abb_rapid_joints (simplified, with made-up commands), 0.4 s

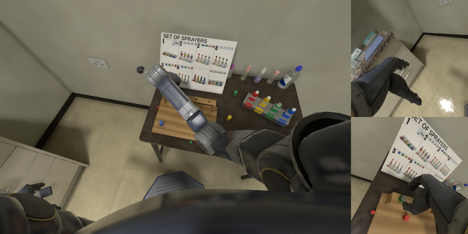R joints -15 36 -15 67 -25 -87 65, 588 -87 142, 0 0 -100, 78 -62 0, 35, tips 15 22 124, 24 72 125, 7 72 125, -10 40 66, -21 39 60. L joints 49 -22 32 130 32 -79 -32, 180 431 164, 0 0 -100, -77 -64 0, 96, tips 15 12 123, 21 -106 124, 4 -106 125, -13 -107 122, -28 -104 102. Torso joints 652. Base. Camera 96 -13 744, 46 -10 -88, -21 -98 0
T_ROB_R: MoveAbsJ [-15.1,36.0,-14.9,67.1,-24.9,-86.6,64.9], v10, fine, tool0;
T_ROB_R: g_MoveTo 35.0;
T_ROB_R: Set_thumb [15.0,22.0,123.9];
T_ROB_R: Set_index [23.8,71.7,125.1];
T_ROB_R: Set_middle [6.6,72.3,125.4];
T_ROB_R: Set_ring [-9.7,40.0,66.1];
T_ROB_R: Set_little [-21.3,39.1,59.5];
T_ROB_L: MoveAbsJ [48.8,-22.3,31.6,129.6,32.5,-78.8,-32.5], v10, fine, tool0;
T_ROB_L: g_MoveTo 96.0;
T_ROB_L: Set_thumb [15.0,12.0,123.1];
T_ROB_L: Set_index [21.1,-105.7,124.2];
T_ROB_L: Set_middle [4.0,-106.2,125.3];
T_ROB_L: Set_ring [-12.6,-106.9,121.5];
T_ROB_L: Set_little [-28.2,-104.4,102.2];
Set_torso [651.6];
Set_base [0.0,0.0,0.0];

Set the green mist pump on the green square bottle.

T_ROB_R: MoveAbsJ [-14.9,35.9,-14.8,67.2,-24.9,-86.5,64.7], v10, fine, tool0;
T_ROB_R: g_MoveTo 35.3;
T_ROB_R: Set_thumb [14.3,22.0,123.9];
T_ROB_R: Set_index [23.7,72.6,125.0];
T_ROB_R: Set_ring [-9.7,40.0,65.4];
T_ROB_R: Set_little [-21.0,39.2,59.6];
Set_base [0.1,-0.1,0.0];
